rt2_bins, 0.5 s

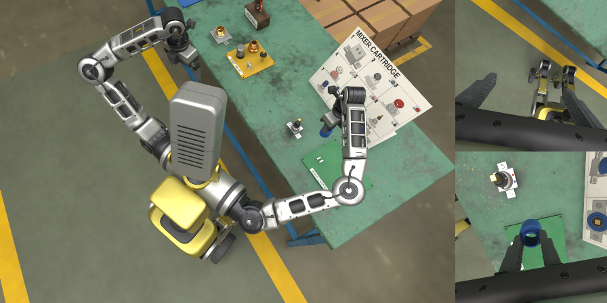R 499 -249 157, 0 0 -100, 93 -37 0, 28. L 295 275 288, 0 0 -100, 0 -100 0, 110. Base. Camera -89 -230 1048, 28 23 -93, 62 -78 -1

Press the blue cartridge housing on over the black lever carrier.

0 126 175 137 128 128 128 253 128 128 128 128 128 128 0 128 128 128
